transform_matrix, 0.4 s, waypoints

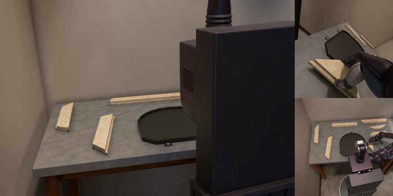R 361 -248 52, 0 0 -100, 19 98 0, 46, tips 14 13 105, 18 72 106, 3 71 105, -11 71 102, -23 68 91. Base. Camera -690 406 527, 91 -26 -32, -29 -96 -5
matrix: -0.982 0.186 0.004 0.361 0.186 0.982 0.002 -0.248 -0.004 0.003 -1.000 0.052; gripper: 0.046; thumb: 0.014 0.013 0.105; index: 0.018 0.072 0.106; middle: 0.003 0.071 0.105; ring: -0.011 0.071 0.102; little: -0.023 0.068 0.091
base: 0.000 0.000 0.000

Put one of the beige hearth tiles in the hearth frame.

matrix: -0.982 0.187 0.003 0.361 0.187 0.982 0.001 -0.248 -0.002 0.002 -1.000 0.073; gripper: 0.031; thumb: 0.013 0.035 0.100; index: 0.018 0.062 0.106; middle: 0.004 0.060 0.103; ring: -0.010 0.068 0.102
